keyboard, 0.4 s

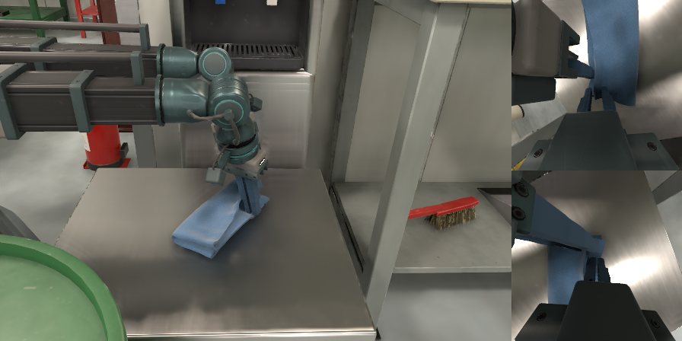R 8 459 620, 18 97 17, 85 -7 -52, 4. L 4 436 661, 30 87 -38, -79 46 41, 18. Camera 909, 2 52 85, 100 -3 0

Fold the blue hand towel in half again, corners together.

R> z3 L> d3 r1 s2 z12
